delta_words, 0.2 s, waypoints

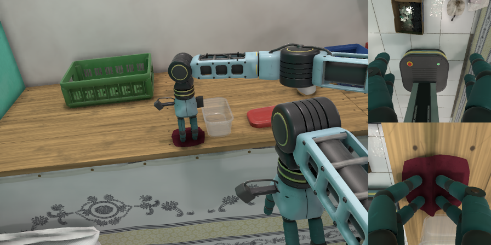R -37 562 845, 0 100 0, -9 0 100, 19, tips 19 -19 131, 19 17 131, -19 17 131, -19 -16 131. L 137 461 361, 0 100 0, -7 0 100, 112, tips 19 66 131, 19 -66 131, -19 -66 131, -19 66 131. Camera 581, -5 52 85, 100 9 0

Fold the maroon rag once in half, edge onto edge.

R up 2 away 2 tipaway 0 open 35t500483500i500519500m500518500r500480500 L right 0 tipaway 0
